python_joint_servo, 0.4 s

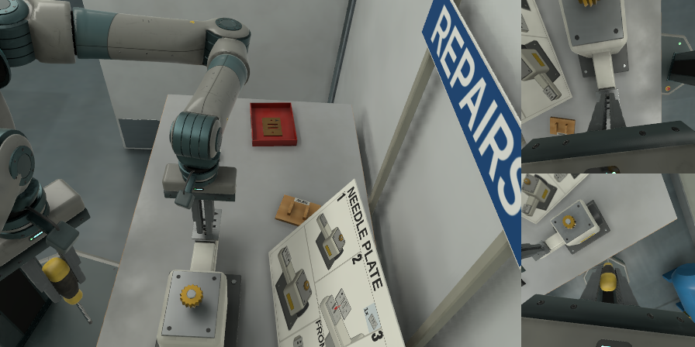R joints 98 36 -74 136 -70 100 -53, 397 -139 291, 0 0 -100, -42 -91 0, 29. L joints 78 33 -80 119 83 -97 8, 510 112 134, 0 -1 -100, -97 -24 0, 8. Torso joints 669. Base. Camera 724 -343 870, -15 64 -75, 96 27 4
right.servo_j([1.714, 0.634, -1.291, 2.365, -1.229, 1.739, -0.927])
right.gripper.move(0.029)
left.servo_j([1.368, 0.568, -1.399, 2.068, 1.447, -1.700, 0.146])
left.gripper.move(0.008)
torso.move(0.669)
base.move(0.000, 0.000, 0.000)

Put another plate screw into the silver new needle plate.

right.gripper.move(0.000)
left.servo_j([1.367, 0.563, -1.400, 2.063, 1.444, -1.699, 0.145])
left.gripper.move(0.000)
